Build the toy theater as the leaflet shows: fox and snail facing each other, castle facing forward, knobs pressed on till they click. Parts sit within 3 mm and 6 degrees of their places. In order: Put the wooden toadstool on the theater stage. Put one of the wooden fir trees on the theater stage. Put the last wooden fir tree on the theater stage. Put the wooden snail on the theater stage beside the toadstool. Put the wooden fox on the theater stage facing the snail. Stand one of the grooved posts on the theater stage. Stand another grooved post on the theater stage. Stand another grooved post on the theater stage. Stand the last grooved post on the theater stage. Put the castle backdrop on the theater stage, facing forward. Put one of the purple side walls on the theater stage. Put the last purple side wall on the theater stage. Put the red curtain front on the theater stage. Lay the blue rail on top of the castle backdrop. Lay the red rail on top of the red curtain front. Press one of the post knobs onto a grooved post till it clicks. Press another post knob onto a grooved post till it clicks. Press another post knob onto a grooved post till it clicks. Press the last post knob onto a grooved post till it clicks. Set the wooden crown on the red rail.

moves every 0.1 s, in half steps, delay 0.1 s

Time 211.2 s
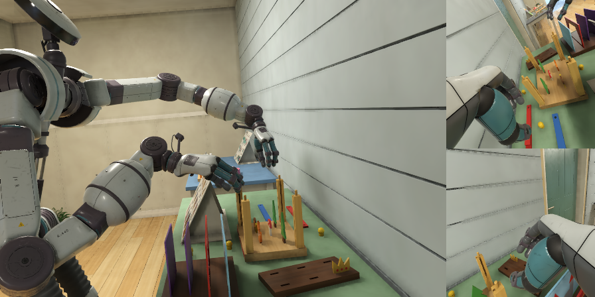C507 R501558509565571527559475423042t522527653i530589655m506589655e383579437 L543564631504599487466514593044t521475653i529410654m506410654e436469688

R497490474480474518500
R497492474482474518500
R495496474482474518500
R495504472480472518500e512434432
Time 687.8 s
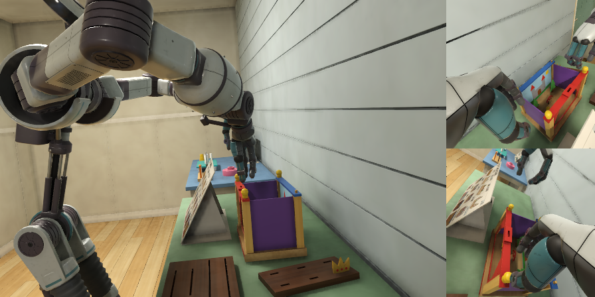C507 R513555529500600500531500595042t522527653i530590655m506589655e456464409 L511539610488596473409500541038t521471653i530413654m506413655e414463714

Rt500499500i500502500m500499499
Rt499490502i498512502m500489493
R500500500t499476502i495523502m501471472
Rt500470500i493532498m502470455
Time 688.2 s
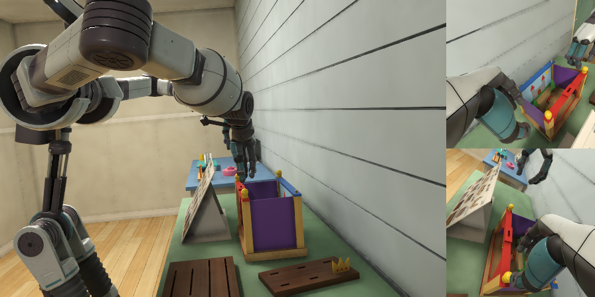C507 R513555529500600500531500595045t521524654i529593656m506586652e456464409 L511539610488596473409500541038t521471653i530413654m506413655e414463714

Rt501470497i494527496m503481455
Rm502493472
Rm500497488
Rm500499492
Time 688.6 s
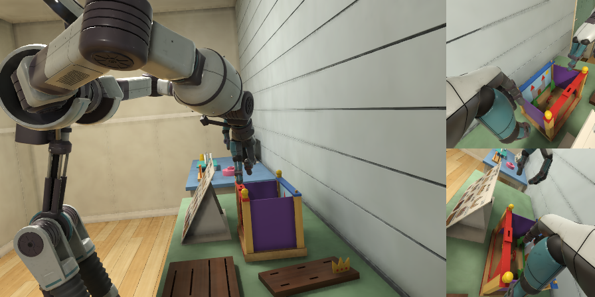C507 R513555529500600500531500595082t522489653i522628653m508555601e456464409 L510539610488596473409500541038t521471653i530413654m506413655e414463714

hold
hold
R502500508500496500500t500508501i500497501
R506500518500494500500t500511501i500494502e518494518
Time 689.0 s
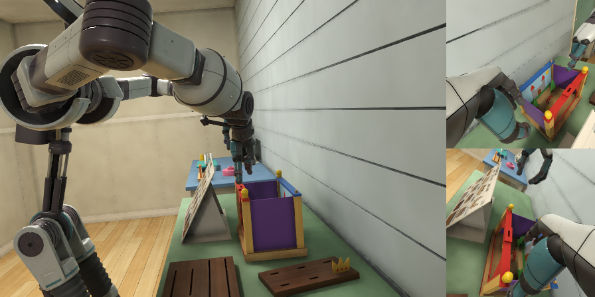C507 R513555529500600500531500595085t522487652i522629653m508554593e456464409 L511539610488596473409500541038t521471653i530413654m506413655e414463714

R509500528498490500500t500513501i500491502
R513498536498488500500t499511500i499490501
R515496546498486500500t499511500i499489500
R517496552498484500500t500511500i500490499
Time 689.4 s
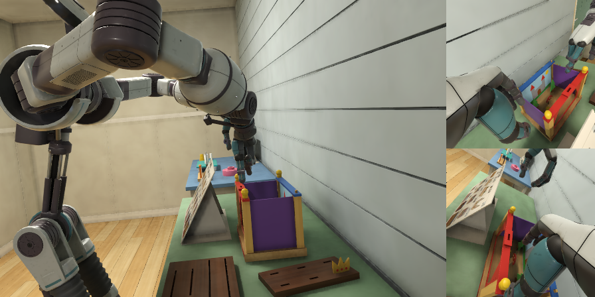C507 R514555534500600499525501597065t522501653i522619655m508554593e461463413 L510539610488596473409500541038t521471653i530413654m506413655e414463714

R519498558498480500500t500511500i500490500e547504553
R521498562498478500500t500511500i500491500
R522498564498478500500t500510500i500490500
R524496565498478500500t500509500i500489500
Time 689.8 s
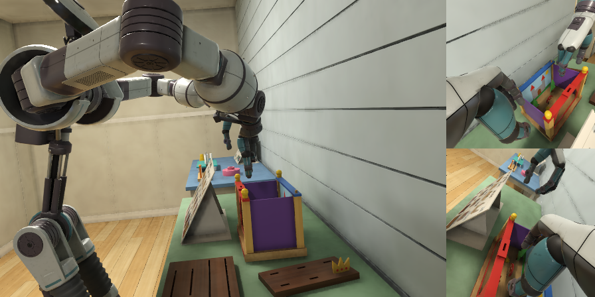C507 R518554545500600498512502599046t521514653i521606655m508554593e470464424 L510539610488596473409500541038t521471653i530413654m506413655e414463714

R524494565498478498500t500509500i500489500e544508565
R523500561498478498500t500508500i501489500
R523508559498480498500t500498500i500498500
R521524556498480500500t500503499i500495499m500500498
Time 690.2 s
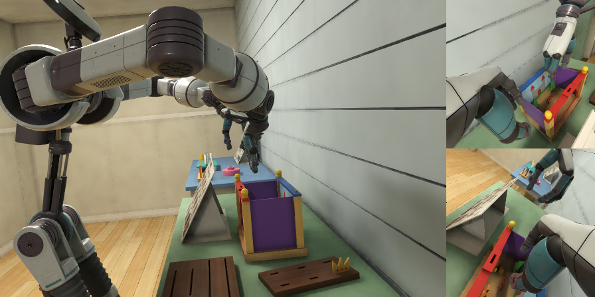C507 R523553557501600496496504600028t521526653i522593655m508554593e479467437 L511539610488596473409500541038t521471653i530413654m506413655e414463714

R517540546498484500500t500501500i500497500m501500500e529530557
R513554532500488500500t500504500i500495500
R506564520t500499500i500501500m500500501
R500570512500496500500t500504499i500496499m500500499e511538522
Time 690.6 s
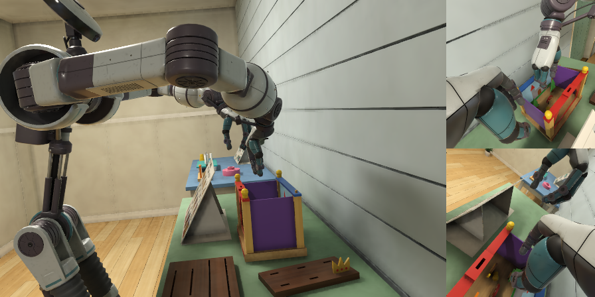C507 R527560567501600495484505599024t521527653i522588655m509554592e485473448 L511539610488596473409500541038t521471653i530413654m506413655e414462714

R500568508t500501500i500499500m499500500
R502562506500498498500
R500562504t500503500i500497500m500500498e502534512
R500556502t501505499i501494499m500500496
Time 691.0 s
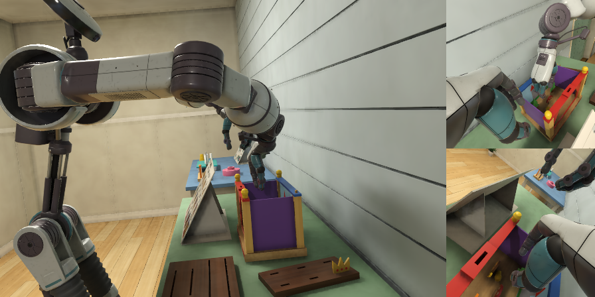C507 R527574569501600495482505598022t521529653i522587655m508554592e487482452 L511539610488596473409500541038t521471653i530413654m506413655e414463714

R500550500t500500501i500499500m500500501
R500548500t500498501i500502501
R498544500e502522508
R498540500
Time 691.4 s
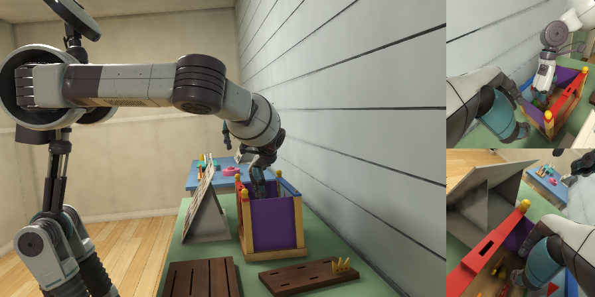C507 R527585569501600495482505598019t521530653i523585655m508554592e487488454 L510539610488596473409500541038t521471653i530413654m506413655e414463714

R500534498
R500528498
R500522498
R500518500
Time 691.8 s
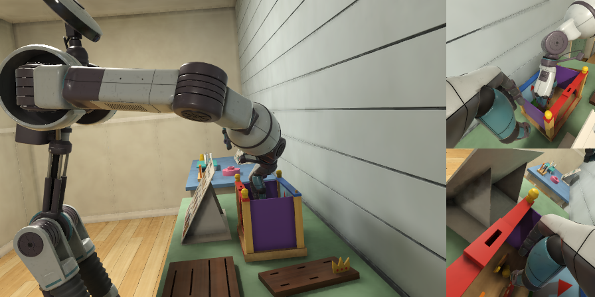C507 R527592569501600495482505598021t521529654i523587655m508554593e487492455 L511539610488596473409500541038t521471653i530413654m506413655e414463714

hold
R500504502
hold
hold
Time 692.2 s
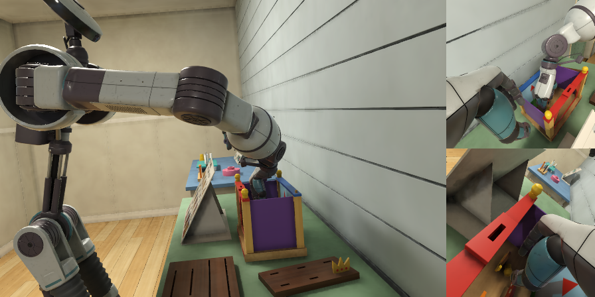C507 R527594569502600495482505598021t521529654i523587655m508554593e487494455 L511539610488596473409500541038t521471653i530413654m506413655e414463714

hold
R500502500
R500508500
R500512500
R500514500500502500500e500502502
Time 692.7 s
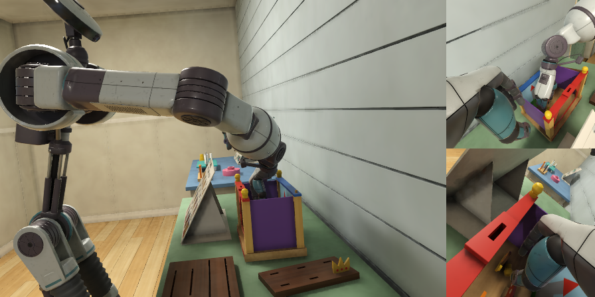C507 R527595569501600495482505598021t521529654i523587655m508554593e487494456 L510539610488596473409500541038t521471653i530413654m506413655e414463714

R502512498
R502512498500502500500
R500514498500502500500
R500512500500502500500
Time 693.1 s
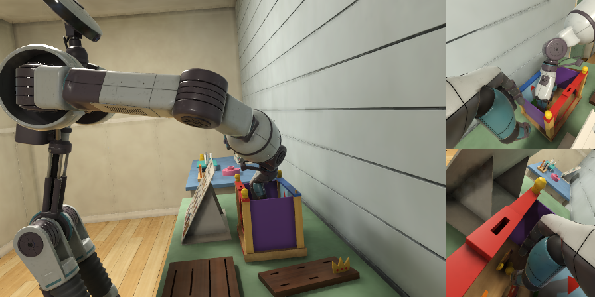C507 R527598569501600495484505599021t521529654i523587655m508554593e487495456 L510539610488596473409500541038t521471653i530413654m506413655e414463714

R502512500502502500500
R500512500502502500500
R500514500500502500500
R498512500500502500500
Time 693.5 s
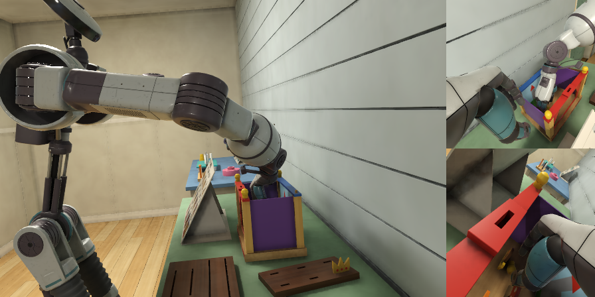C507 R527601569501600496485504599021t521529654i523587655m508554593e487497456 L511539610488596473409500541038t521471653i530413654m506413655e414463714

R498512500
R498512500500502500500
R500512500500502500500
R500512500500504500500e502500504
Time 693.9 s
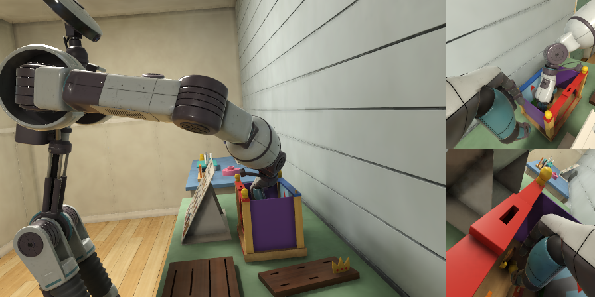C507 R527603569501600496486504599021t521529654i523587655m508554593e487498456 L511539610488596473409500541038t521471653i530413654m506413655e414463714

R502510500
R504504500
hold
hold
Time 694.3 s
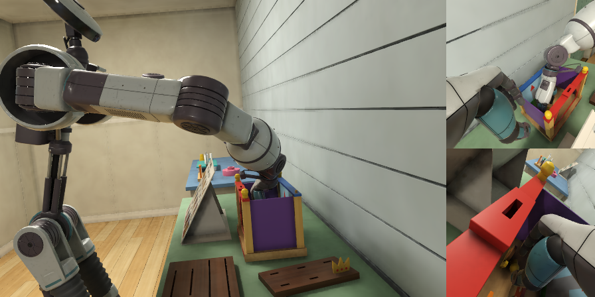C507 R527605569501600496488504599021t521529654i523587655m508554593e487499457 L511539610488596473409500541038t521471653i530413654m506413655e414463714

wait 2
R500502502
R498504504
R498506504500502500500
R498508502
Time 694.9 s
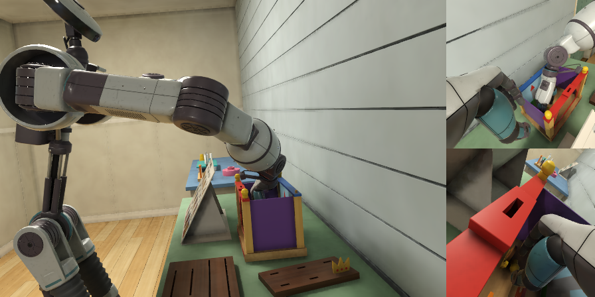C507 R527605569501600496488504599021t521529654i523587655m508554593e487499457 L511539610488596473409500541038t521471653i530413654m506413655e414463714

R500510500
R500512500
R500510500
R500510500
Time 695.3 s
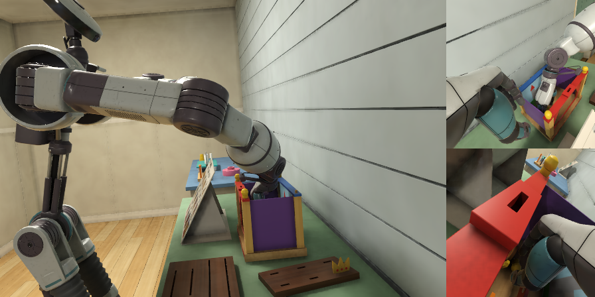C507 R527607569501600496489504599021t521529654i523587655m508554593e487500458 L510539610488596473409500541038t521471653i530413654m506413655e414463714

R500510500
R498510500
R498508500
R500508500
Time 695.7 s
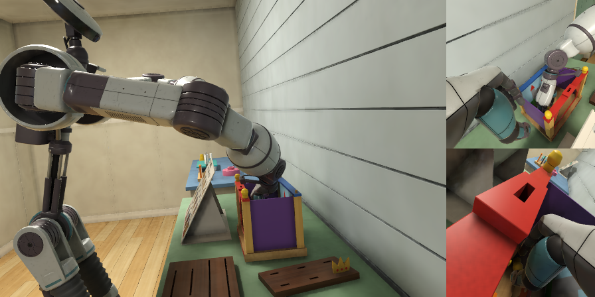C507 R527609569501600496489504599021t521529654i523587655m508554593e487502458 L511539610488596473409500541038t521471653i530413654m506413655e414463714

R500508500
R500508500
R502508500
R502508502
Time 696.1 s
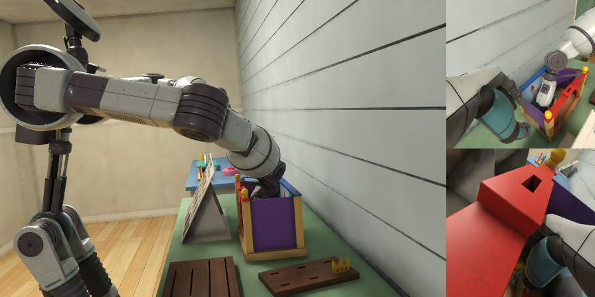C507 R527611569501600496489504599021t521529654i523587655m508554593e486503458 L511539610488596473409500541038t521471653i530413654m506413655e414463714

R500506502e502500504
R500504500
hold
hold
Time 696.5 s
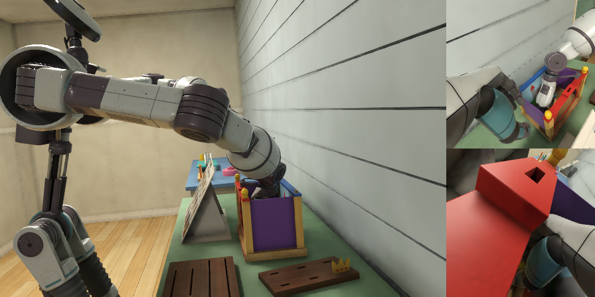C507 R527612569501600496489504599021t521529654i523587655m508554593e487503459 L510539610488596473409500541038t521471653i530413654m506413655e414463714

R500500500i499500499
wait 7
R498502498
hold
R498502500
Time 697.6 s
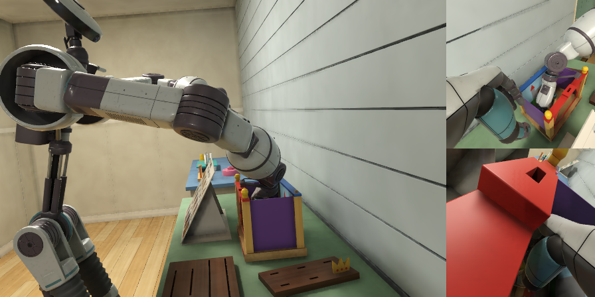C507 R527612569501600496489504599021t521529654i522586654m508554593e487503459 L511539610488596473409500541038t521471653i530413654m506413655e414463714

R498502500
hold
Ri500501501
hold
R500500500
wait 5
R502500500i499501500
hold
R504500500
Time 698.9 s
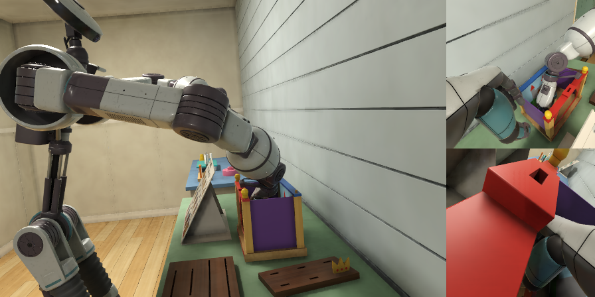C507 R527612569501600496489504599021t521529654i522586655m508554593e486504458 L510539610488596473409500541038t521471653i530413654m506413655e414463714

hold
Ri500501499
hold
hold
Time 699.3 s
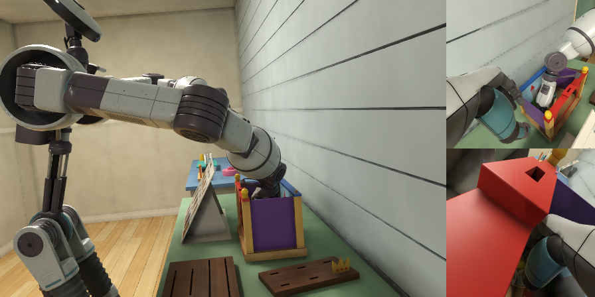C507 R527612569501600496489504599021t521529654i522587655m508554593e486504458 L511539610488596473409500541038t521471653i530413654m506413655e414463714

Ri500500501
hold
Rt500505499i500499500
Rt500506500i500495500
Ri501494500
Rt500504500
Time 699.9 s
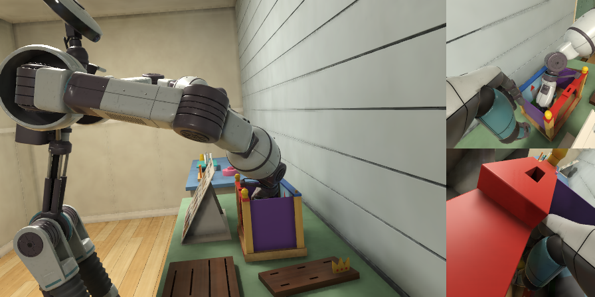C507 R527612569501600496489504599017t522533653i522587655m508554593e486504458 L511539610488596473409500541038t521471653i530413654m506413655e414463714

Rt500504500i501494500
Rt499505500i500494500
Rt500501500i500499500
R500500500t500503499i500496499m500500499
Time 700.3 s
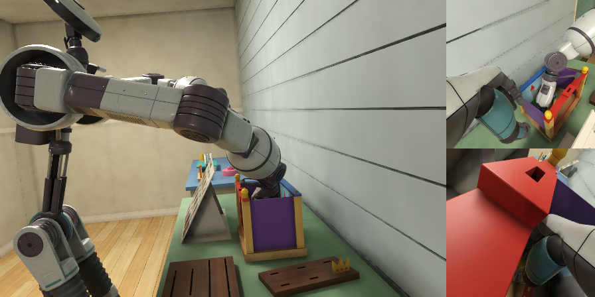C507 R527612569501600496489504599011t521536654i523581656m508554593e486504458 L511539610488596473409500541038t521471653i530413654m506413655e414463714

Rt501504498i501495498m500500496
Rt501506498i501493498
Rm500500496
Rm500500496
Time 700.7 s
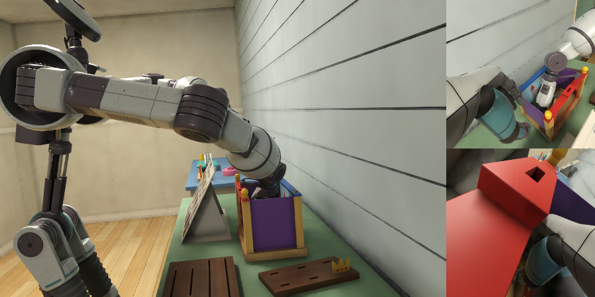C507 R527612569501600496489504599010t521536653i524579655m508554590e487504458 L511539610488596473409500541038t521471653i530413654m506413655e414463714

Rm500500496
hold
Rt501506499m500500497
hold
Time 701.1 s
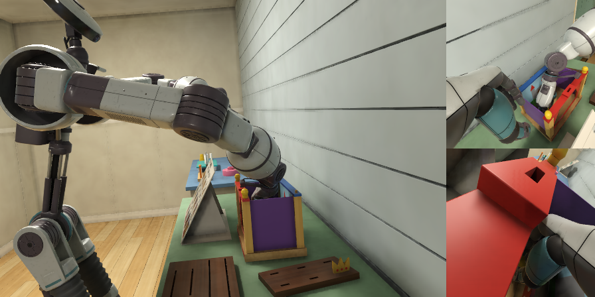C507 R527612569501600496489504599010t521537653i524579655m508554585e487504458 L511539610488596473409500541038t521471653i530413654m506413655e414463714

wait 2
R498498500
R498496500
R500492500
R500490500
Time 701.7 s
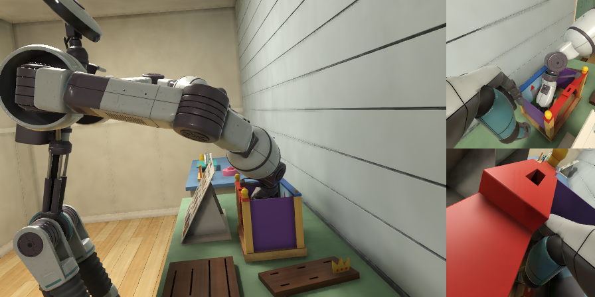C507 R527611569501600496489504599010t521537653i524579655m509554583e487503458 L511539610488596473409500541038t521471653i530413654m506413655e414463714

R500490500
R498490500
R498488500
R500488500
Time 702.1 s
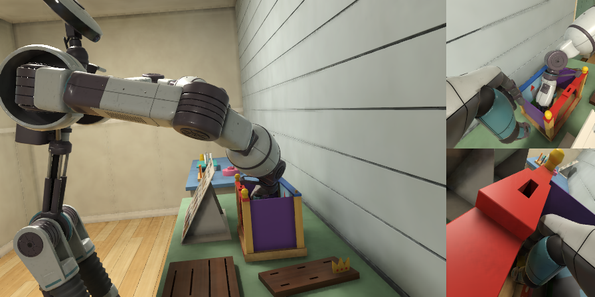C507 R527609569501600496489504599010t521537653i524579655m509554583e487502458 L511539610488596473409500541038t521471653i530413654m506413655e414463714

R500488500
R500490500
R500488500
R500488500
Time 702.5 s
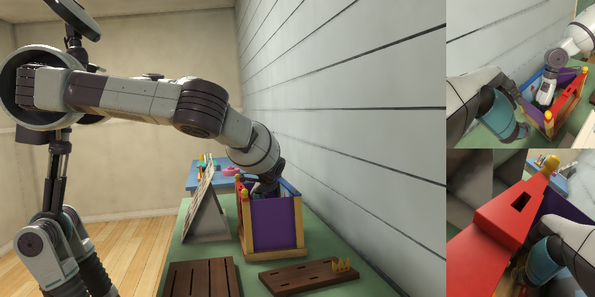C507 R527607569501600496489504599010t521537653i524579655m509554583e487501457 L511539610488596473409500541038t521471653i530413654m506413655e414463714

R500486500
R500486500
R500488500e502486498
R500488500
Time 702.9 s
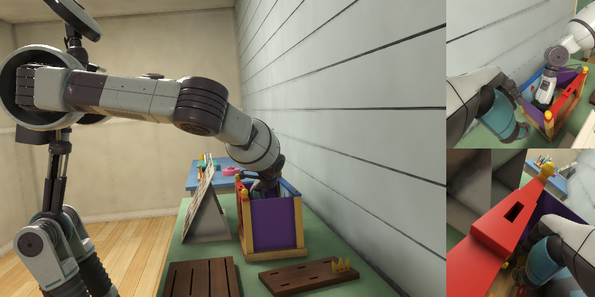C507 R527604569501600496489504599010t521537653i524579655m509554583e487499456 L511539610488596473409500541038t521471653i530413654m506413655e414463714

R500488500
R500488500
R500488500
R500486500
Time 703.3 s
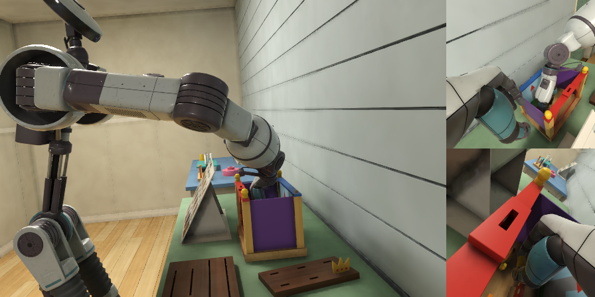C507 R527602569501600496489504599010t521537653i524579655m509554583e487497456 L511539610488596473409500541038t521471653i530413654m506413655e414463714

R500488500
R500488500
R500488500
R500488500
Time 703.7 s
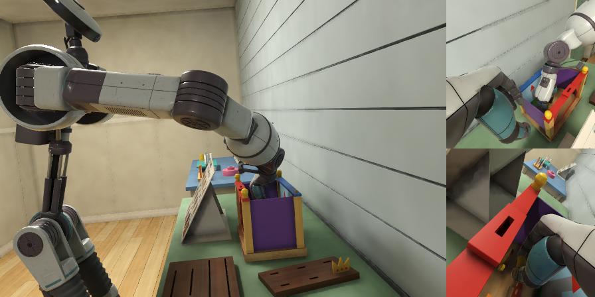C507 R527600569501600496489504599010t521537653i524579655m509554583e487496455 L511539610488596473409500541038t521471653i530413654m506413655e414463714

R500488500
R498488500
R500490500
hold
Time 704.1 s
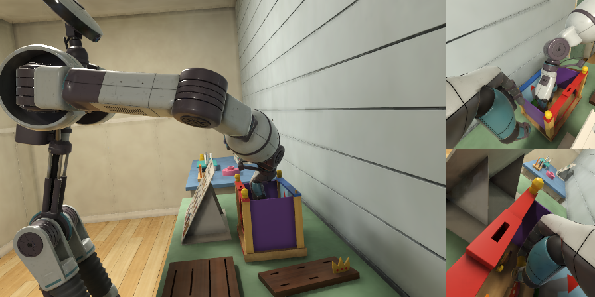C507 R527597569501600496489504599010t521537653i524579655m509554583e487494455 L511539610488596473409500541038t521471653i530413654m506413655e414463714

R500500498
hold
hold
R502490500e502488500
R502476502
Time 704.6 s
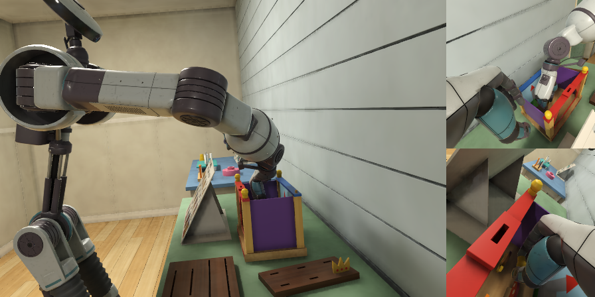C507 R527596569501600496489504599010t521537653i524579655m509554583e487494454 L511539610488596473409500541038t521471653i530413654m506413655e414463714

R502460502
R502452502
R500444498e500466490
R500438496
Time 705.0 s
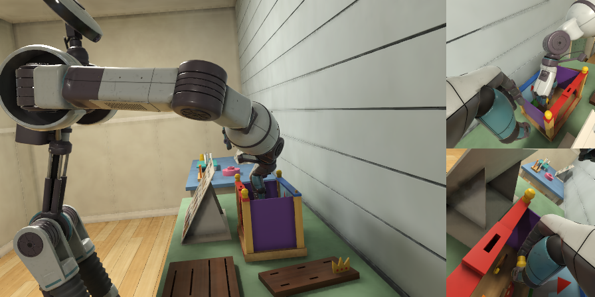C507 R527590569501600496489504599010t521537653i524579655m509554583e487490453 L511539610488596473409500541038t521471653i530413654m506413655e414463715

R502430494e496456484
R500426494
R500420498e496454486
R498422500
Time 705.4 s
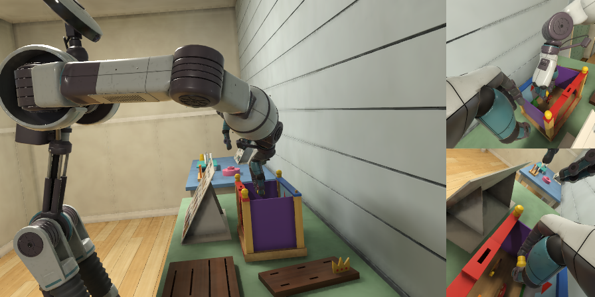C507 R527576568501600496489504599010t521537653i524579655m509554583e486482450 L511539610488596473409500541038t521471653i530413654m506413655e414463714

R492424496500502502500e494454484
R486430488500504502500
R471446475500510502500t502506499i500495499
R457464463500516500500
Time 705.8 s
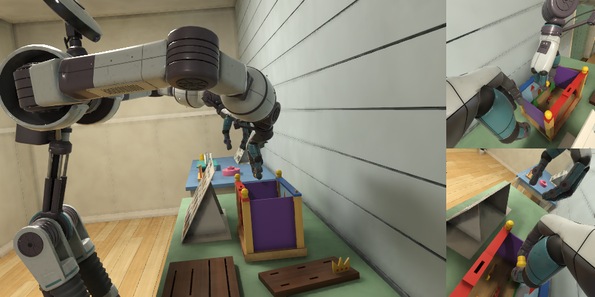C507 R526561567501600496490504599010t521537653i524579655m509554583e485472447 L511539610488596473409500541038t521471653i530413654m506413655e414463714

R447478455500518500500e467456443
R441486455500518500500
R437494455500520502500
R435500458500520502500e463466449
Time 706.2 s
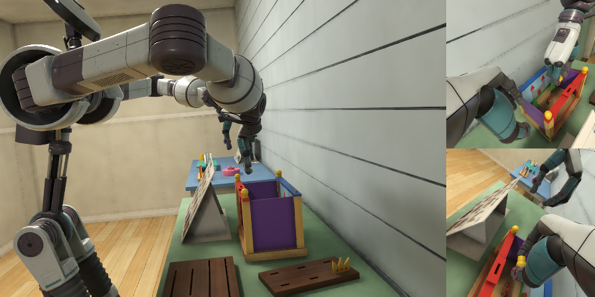C507 R516555559501600496502504600010t522537653i523580655m509554583e479464436 L510539610488596473409500541038t521471653i530413654m506413655e414463714

R433506462500520502500
R433516468500518500500
R433524472500518502500
R437530475500516502500
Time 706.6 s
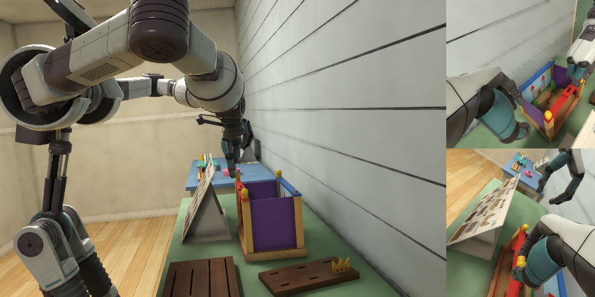C507 R502556552500600496516504599010t522537653i523580655m509554583e472458427 L510539610488596473409500541038t521471653i530413654m506413655e414463714

R443540479500514502500e485514478
R452554483500514500500t499503499i501496499
R462564489500510500500i500498500
R510486504500496500500t498499501i499501501m500500510
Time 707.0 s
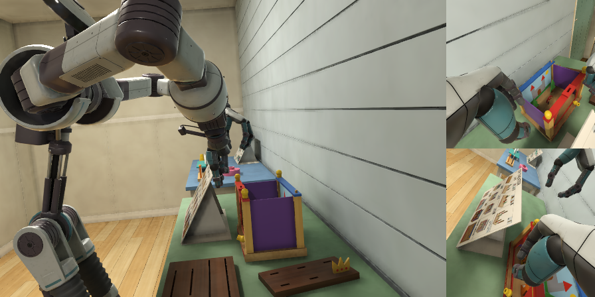C507 R491564547499600497526504596002t523542652i524575654m509554583e468462421 L510539610488596473409500541038t521471653i530413654m506413655e414463714

Rt499500501i500500501
Rt499501501i500498501
Rt500504500i501496500
Rt500504500i501495500
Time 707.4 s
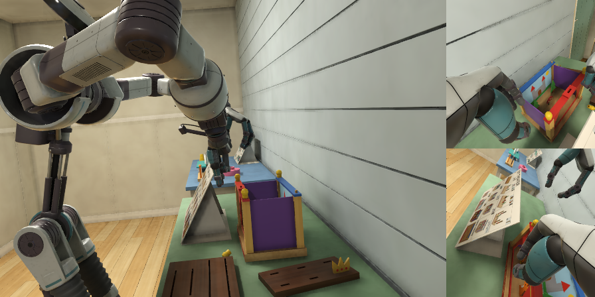C507 R492562548499600496525504597002t521542653i524574655m509554592e468460422 L511539610488596473409500541038t521471653i530413654m506413655e414463714

Rt500504500i501495500
Rt500503500i500495500
Rt500504500i500495500
Rt500504500
